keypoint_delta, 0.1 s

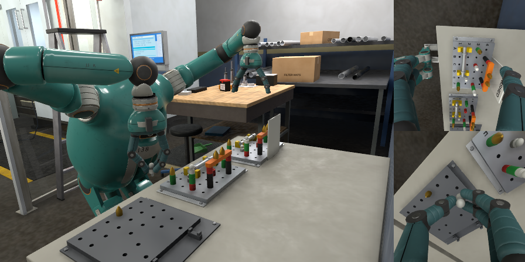R -129 275 664, -1 100 -1, 96 1 30, 6, tips 0 -13 145, 12 10 146, -12 11 147. L 217 164 1176, 0 100 0, 82 0 -58, 126, tips 0 75 145, 12 -74 147, -12 -74 147. Base. Camera 390, -1 27 96, 100 4 0

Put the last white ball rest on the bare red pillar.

R537495534507500501493500503t500507497i500496498m500495498 L500500500 B500500500
